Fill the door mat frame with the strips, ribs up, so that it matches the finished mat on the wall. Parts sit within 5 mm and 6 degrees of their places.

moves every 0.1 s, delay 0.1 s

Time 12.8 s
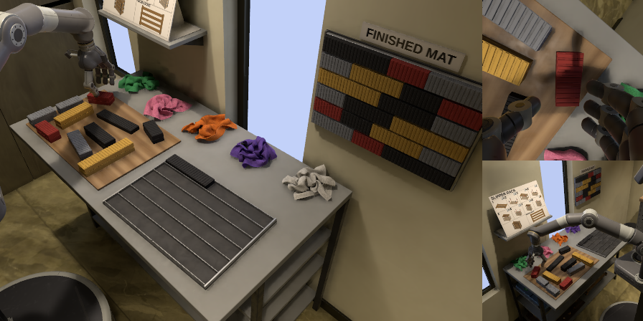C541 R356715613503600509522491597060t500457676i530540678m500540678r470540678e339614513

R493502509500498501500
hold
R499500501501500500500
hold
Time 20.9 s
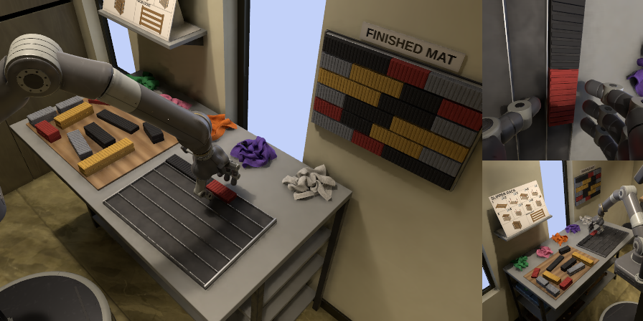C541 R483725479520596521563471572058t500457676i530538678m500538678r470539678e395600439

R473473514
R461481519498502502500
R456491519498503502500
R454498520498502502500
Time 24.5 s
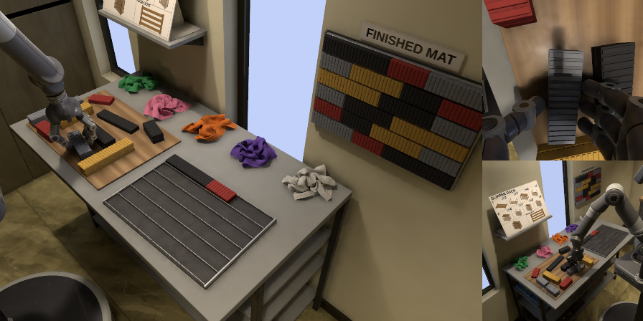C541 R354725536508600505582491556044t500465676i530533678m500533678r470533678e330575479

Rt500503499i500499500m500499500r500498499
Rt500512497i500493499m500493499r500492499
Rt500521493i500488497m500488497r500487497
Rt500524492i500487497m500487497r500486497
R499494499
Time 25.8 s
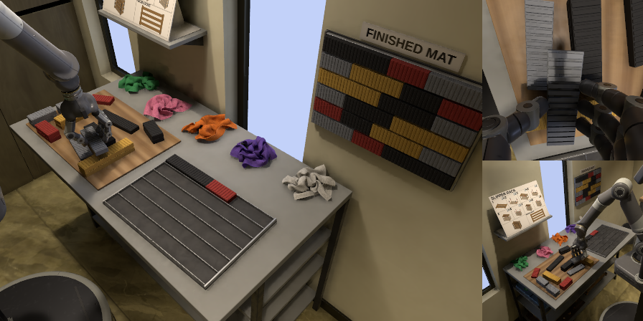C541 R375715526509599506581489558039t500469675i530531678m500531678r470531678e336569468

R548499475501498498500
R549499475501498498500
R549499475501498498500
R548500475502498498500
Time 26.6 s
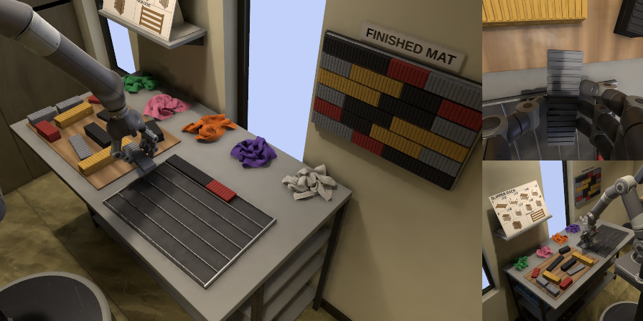C541 R419715503513599511576483563039t500469675i530531678m500531678r470531678e355572457

R549498476501498498500
R549499477502498498500e523510489
R549500477502498498500
R549499477501498497500
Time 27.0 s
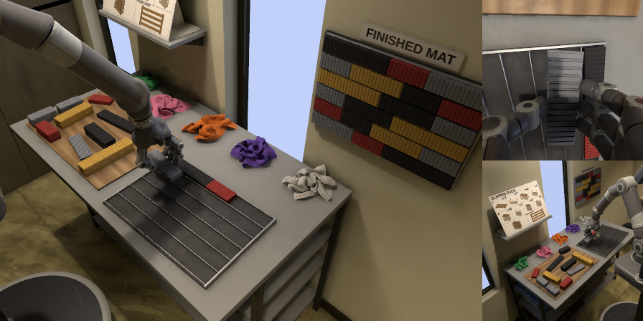C541 R441714493515598513573480565039t500469675i530531678m500531678r470531678e366576452

R549499476501498497500t500522493i500489497m500488497r500487496
R549500476502498498500
R549501476502498498500
R549500475502498498500
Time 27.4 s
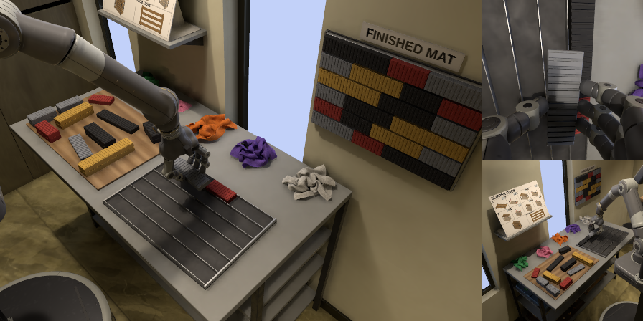C541 R463714482517597516570477567039t500469675i530531678m500531678r470531678e378583446

R549498475502498498500
R548498475502498498500
R548500475502498498500
R548504476502498497500
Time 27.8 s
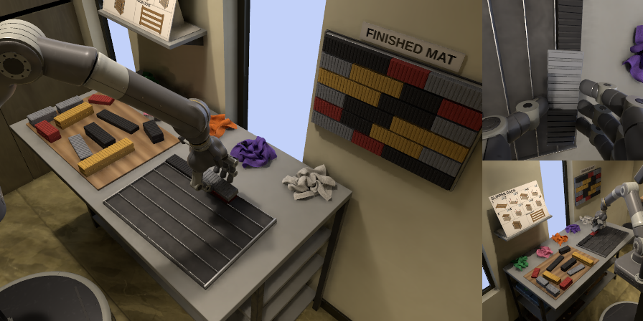C541 R484714471518596519568474569039t500468675i530531678m500531678r470531678e389592438

R546508476502498497500
R539513480502498498500
R531516486501498498500
R521514491501498498500
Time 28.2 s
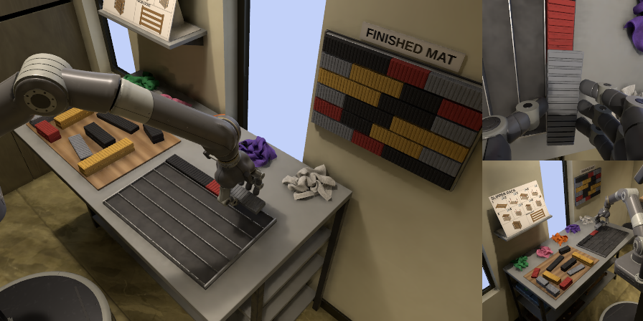C541 R503719461520596522564471571039t500468675i530531678m500531678r470531678e401607432

R512510495501499498500
R505504497
R501501500
hold
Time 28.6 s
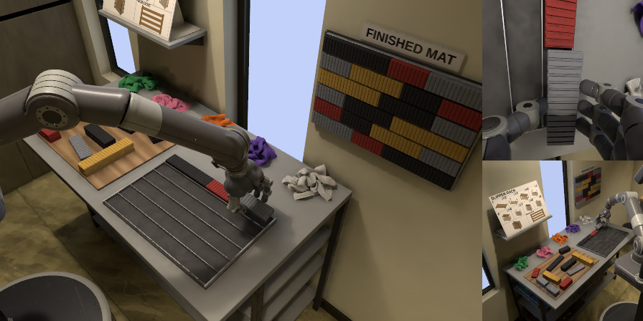C541 R508722459521595523563469571039t500468675i530531678m500531678r470531678e405615430

hold
R500508500
R499516499
R498518500
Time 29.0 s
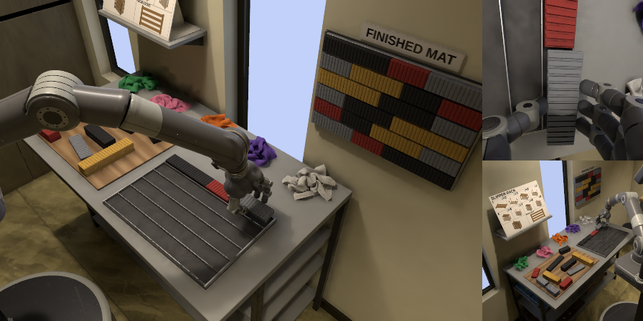C541 R508725459521595523563469571039t500468675i530531678m500531678r470531678e405616430

R498515501
R497508500
R498503499
hold
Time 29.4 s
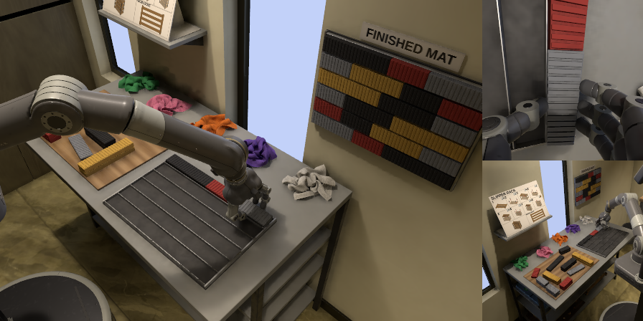C541 R507730459521595523563469571039t500469675i530531678m500531678r470531678e406618430

R499500499
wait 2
Rt500511497i500494499m500494499r500493499
R499501499t500499500i500499500m500499500r500499500
Rt500498500i500501500m500501500r500501500
Rt500497500i500502500m500502500r500502500
Rt500496500i500504500m500504500r500503500
Rt500491501i500508500m500508500r500508500
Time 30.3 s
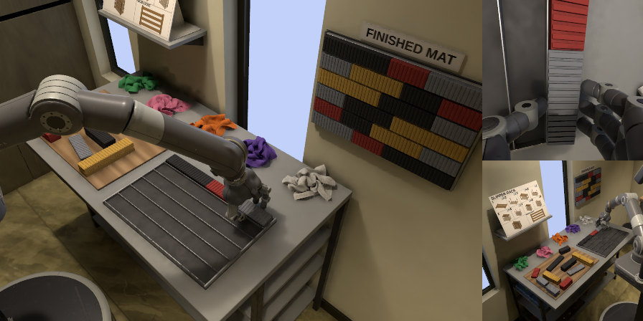C541 R507730459521595523563469571043t500467675i530534678m500534678r470534678e406618430

Rt500488501i500508500m500508500r500508500
Rt500487501i500505500m500505500r500505500
Rt500487501i500501500m500501500
R500499500t500488501
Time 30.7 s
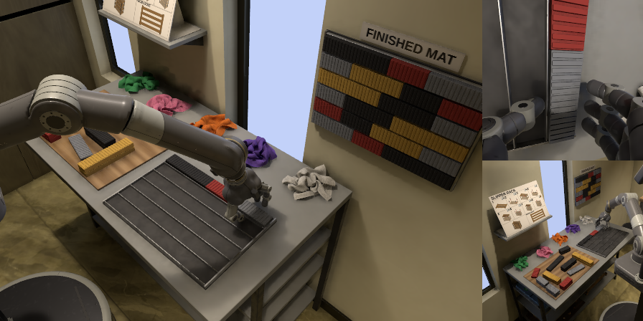C541 R507730459521595523563469571056t500462675i530541678m500541678r470541678e406618430

R500494500t500488501
R498484501500499500500
R494472503500496500500t500499500
R484468508499494501500t500505500
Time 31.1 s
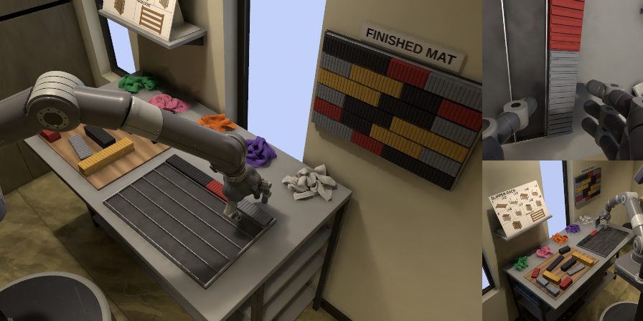C541 R506725459521595523562469572066t500451676i530540678m500540678r470541678e405616430

R472472516499492501500t500506500
R462480524499491501500t500505500
R457490528499491501500
R455498528498491502500
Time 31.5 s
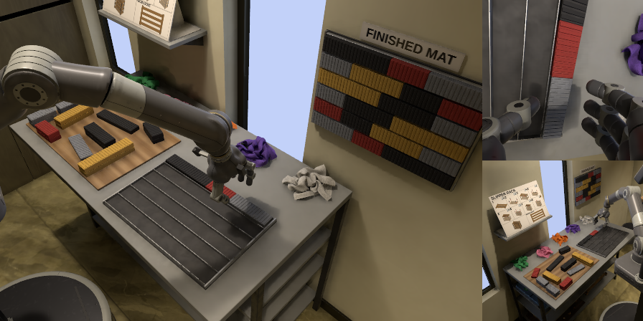C541 R493714467518595524553470580061t500456676i530540678m500540678r470541678e398602431

R455501527498491502500
R455500528499490502500
R455500527499490501500
R456501527499491501500
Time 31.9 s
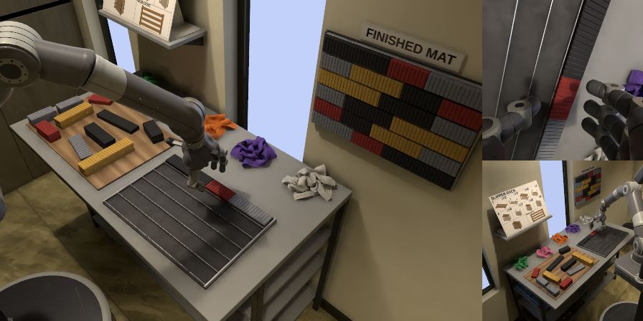C541 R472715479513596524541473587060t500457676i530540678m500540678r470541678e389592434

R455501528499491502500
R454501527498491501500
R454500527498490501500
R455500527499490501500
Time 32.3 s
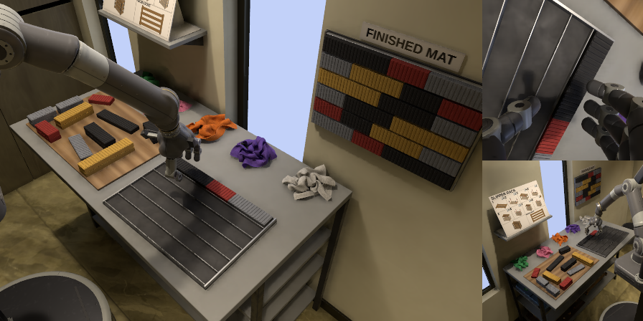C541 R452715492509597524528475593060t500457676i530540678m500540678r470541678e382584438

R455500527499491501500
R454499528499491501500
R455499528498491501500
R456500526498491501500
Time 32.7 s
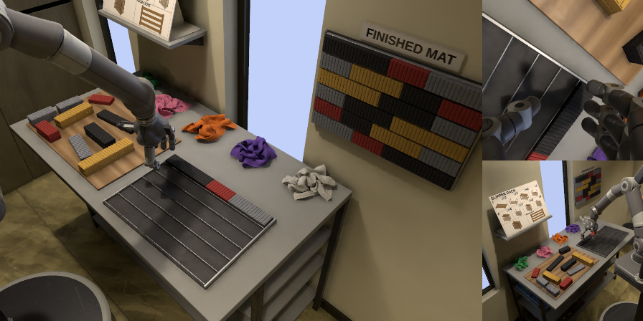C541 R431715504505597523515477596060t500457676i530540678m500540678r470541678e374579443

R456501526499490501500
R456500526499490500500
R455499526499491500500
R454499526498491501500
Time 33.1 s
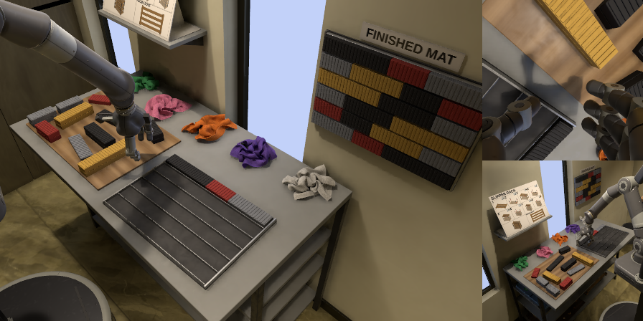C541 R412715516501598521500479598060t500457676i530540678m500540678r470541678e367576449

R454500526498491501500
R454501526499491500500
R453501526499491500500
R454501527499491500500
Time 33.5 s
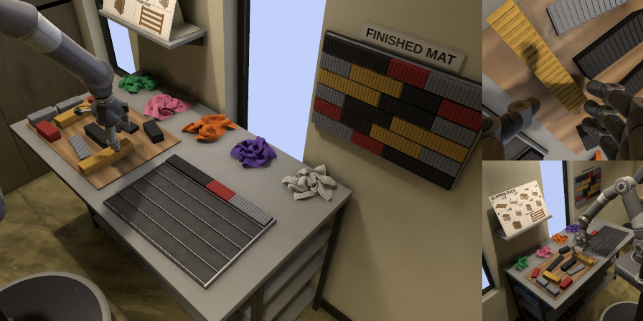C541 R391715528498598519487481597060t500457676i530540678m500540678r470541678e361574456

R454501528499490500500
R455500528499490500500
R455500527499491500500
R455500526499491500500
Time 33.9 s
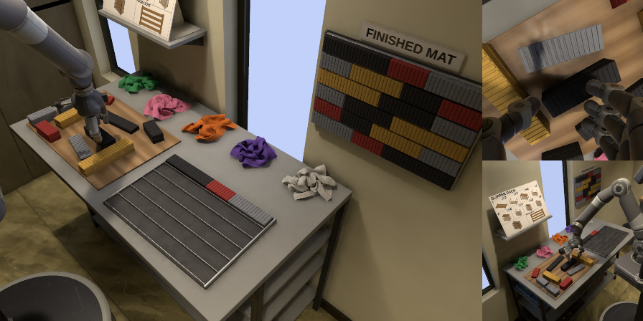C541 R371715540496599516473483595060t500457676i530540678m500540678r470541678e354574464

R455500527499491500500
R455500528499491500500
R455500527499491500500
R455500527499490499500
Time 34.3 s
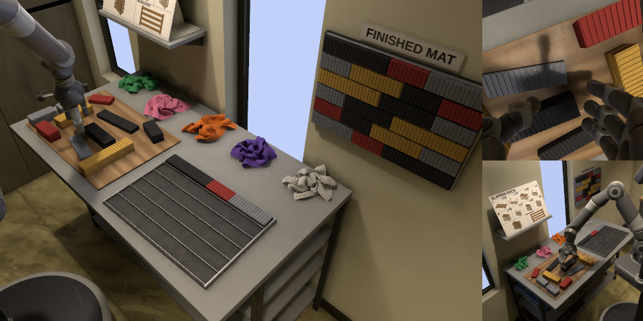C541 R350716553495599513459485590060t500457676i530540678m500540678r470541678e348576473

R455499527499490499500
R455498527499491499500
R455498527499491500500
R455499528500491500500
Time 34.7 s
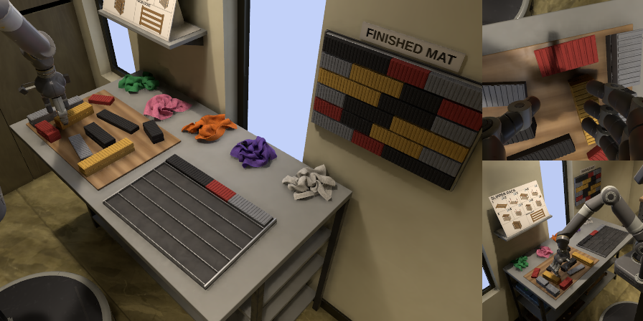C541 R330715565494599510446488583060t500457676i530540678m500540678r470541678e341580483

R454501528500491499500
R456503525499491499500
R463503521499491499500
R473503516500492500500
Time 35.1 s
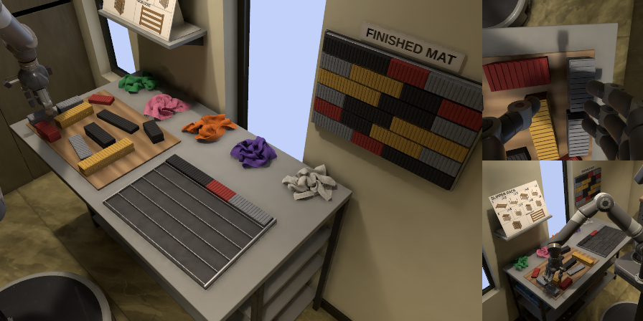C541 R310716576494600507435491575060t500457676i530540678m500540678r470541678e334586493

R482502511500494500500
R489502506500496500500
hold
R499500500
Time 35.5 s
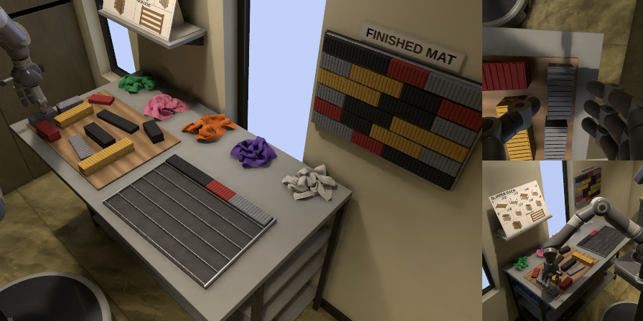C541 R303717581494600506429491570060t500457676i530540678m500540678r470541678e330591499

hold
hold
R502508500
R503516500
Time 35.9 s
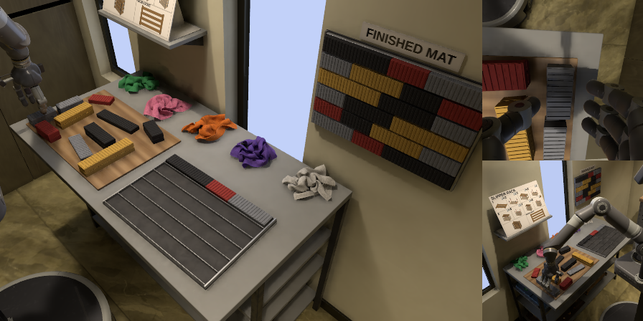C541 R303717581494600507429491570060t500457676i530540678m500540678r470541678e330591499

R502519500
R500516500t500504500i500496500m500496500r500495500
R499510499t500512500i500488500m500488500r500487500
R499505499t500512500i500488500m500488500
